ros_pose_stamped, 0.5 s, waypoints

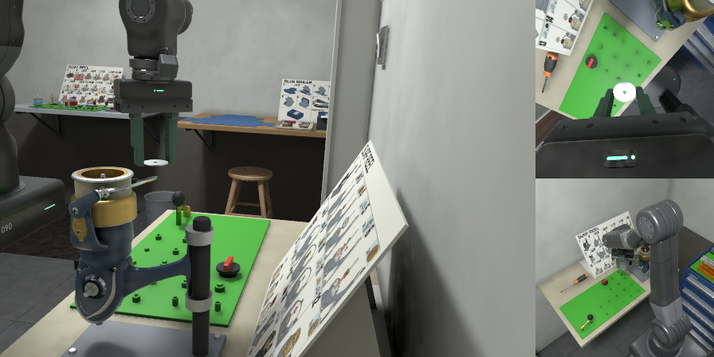R 469 -95 220, 0 1 -100, -76 -65 0, 40. Base. Camera 747 -768 373, -13 96 -25, 99 15 5
pose: {position: {x: 0.4693, y: -0.0947, z: 0.2202}, orientation: {x: -0.909, y: 0.417, z: 0.000, w: 0.003}}
gripper: {position: 0.0399}
base: {forward: 0.0000, left: 0.0000, turn_left: 0.000}

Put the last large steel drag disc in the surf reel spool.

pose: {position: {x: 0.4734, y: -0.2134, z: 0.2877}, orientation: {x: -0.909, y: 0.417, z: 0.000, w: -0.001}}
gripper: {position: 0.0340}
base: {forward: -0.0001, left: 0.0000, turn_left: 0.000}
